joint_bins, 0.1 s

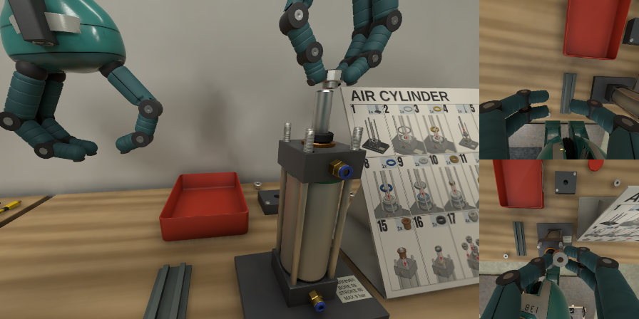R joints 126 64 -97 108 -59 82 -29, 394 -140 274, 0 0 -100, 6 -100 0, 15, tips 0 -17 145, 12 15 147, -12 16 146. L joints 98 57 -74 108 -78 85 -16, 419 104 184, 2 -8 -100, 2 -100 8, 27, tips 0 22 129, 12 -21 131, -12 -21 130. Torso joints 488. Base. Head -9 17. Camera 201 -14 241, 94 -14 -30, -15 -99 0

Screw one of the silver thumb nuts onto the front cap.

125 128 127 129 126 125 129 0 128 128 128 128 128 128 128 128 128 128 128 128 128 128 128 128 54 128 128 128 128 128 128 128 128 128 128 128 128 128 128 128
